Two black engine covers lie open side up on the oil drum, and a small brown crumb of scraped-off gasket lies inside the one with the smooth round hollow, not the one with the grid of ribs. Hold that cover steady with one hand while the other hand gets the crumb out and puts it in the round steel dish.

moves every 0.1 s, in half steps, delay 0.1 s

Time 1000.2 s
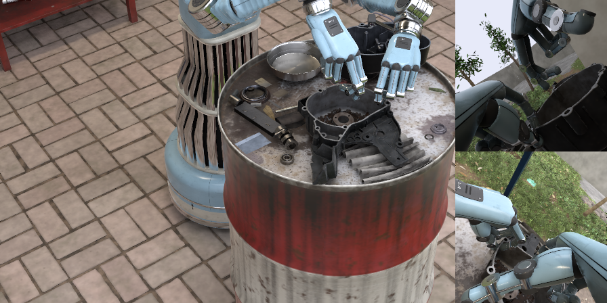C541 R546751596485595526552530420099t580521608i517651627m505620622r490559580l480560571e475733646 L572767592483595474526529592000t519423626i524406625m507431582r491437572l479439563e568754705

Rt506494492m501512501
Rt507500494m501512501
Rt507502494m501512500
Rt507501494m501512500
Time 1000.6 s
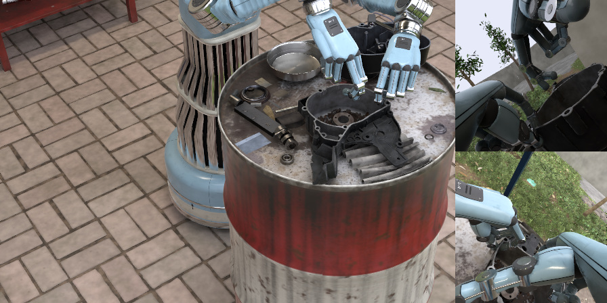C541 R546751596485595526552530420108t589516598i517652627m505635623r490559580l480560571e475733646 L572767592483595474526529592000t519423626i524406625m507431582r491437572l479439563e568754705

Rt507501494m501510500
Rt507501494m501507501
Rt507502494m501505501
Rt507503494m501505501
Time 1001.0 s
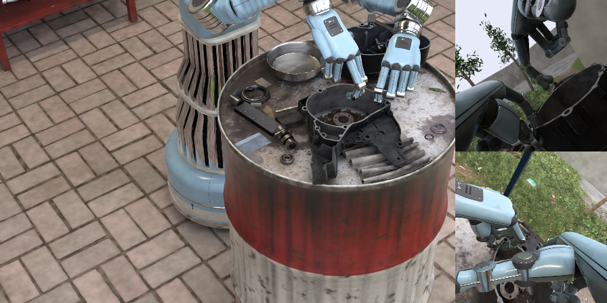C541 R546751596485595526552530420108t597520592i518652627m505644624r490559580l480560571e475733646 L572767592483595474526529592000t519423626i524406625m507431582r491437572l479439563e568754705

Rt506502493m501505501
Rt506500492m501504501
Rt505498491m501504501
Rt505501492m501504501
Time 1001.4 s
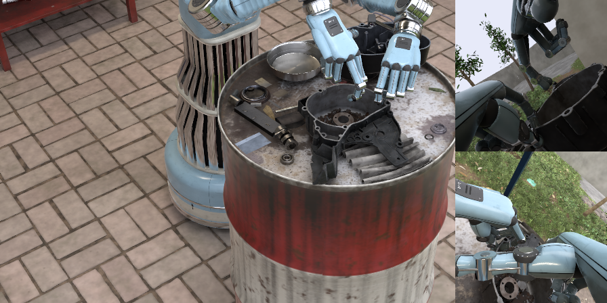C541 R546751596485595526552530420108t605525584i518652627m505649625r490559580l480560571e475733646 L572767592483595474526529592000t519423626i524406625m507431582r491437572l479439563e568754705

Rt505501492m501504501
Rt505504493m501504501
Rt505503492m501504501
Rt505503492m501504501
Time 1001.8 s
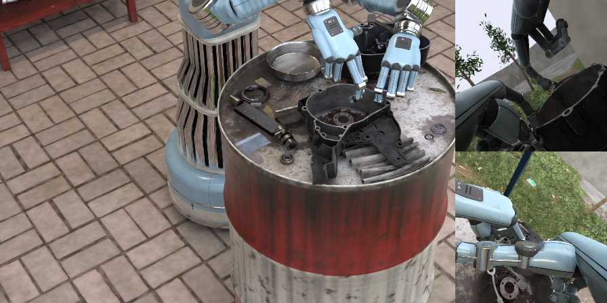C541 R546751596485595526552530420108t611527575i517651627m505654627r490559580l480560571e475733646 L572767592483595474526529592000t519423626i524406625m507431582r491437572l479439563e568754705

Rt504503492m501504501
Rt504503492
R494500500t503502492
R472500496496498496500t503503492
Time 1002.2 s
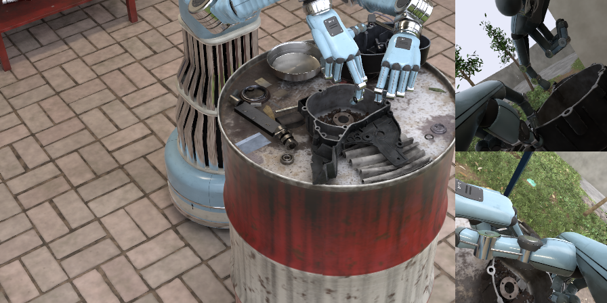C541 R546752596485595526552530420107t617531565i517651627m505658627r490559580l480560571e475733646 L572767592483595474526529592000t519423626i524406625m507431582r491437572l479439563e568754705

R447502492490498492500t503503492
R431504489488498489500t503503492
R430504491488498489500t503502492
R428506489489498491500t502502491
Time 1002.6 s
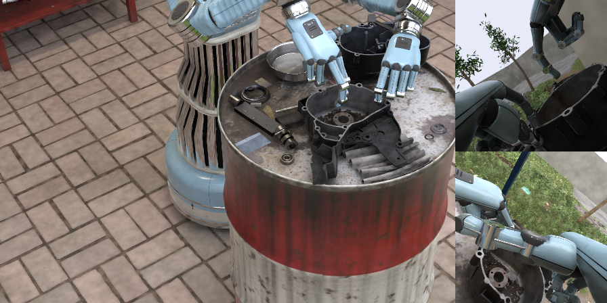C541 R533752594491598517555519419104t620534555i517651627m505658627r490559580l480560571e458741642 L572767592483595474526529592000t519423626i524406625m507431582r491437572l479439563e568754705

R428510486492498494500t502502491
R434518487t502502491
R444526489500500500500t502502492
R465532494500500500500
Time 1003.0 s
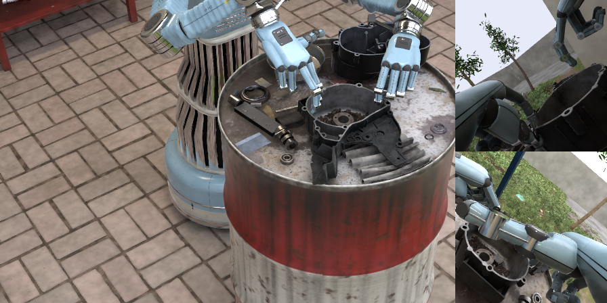C541 R519756590494599512556513419101t623537543i517651627m505658627r490559580l480560571e443747641 L572767592483595474526529592000t519423626i524406625m507431582r491437572l479439563e568754705

R484534501t500501497
R498522504
R500506503
hold
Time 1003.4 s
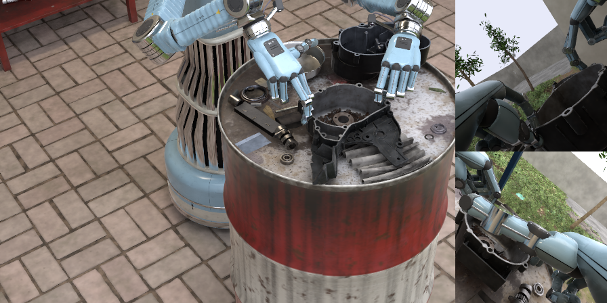C541 R518761590494599512557513419099t623539541i517651627m505658627r490559580l480560571e440750642 L572767592483595474526529592000t519423626i524406625m507431582r491437572l479439563e568754705

hold
R501500501l501500500
hold
R503498503
hold
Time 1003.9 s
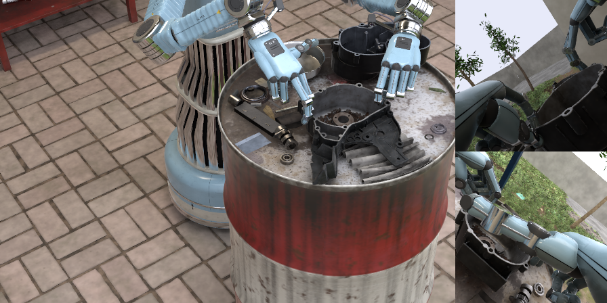C541 R518761591494599513556514419099t623539541i517651627m505658627r490559580l480560571e440750642 L572767592483595474526529592000t519423626i524406625m507431582r491437572l479439563e568754705

hold
hold
Ri501501500
hold
hold
Ri501502500
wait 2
Ri501502500
hold
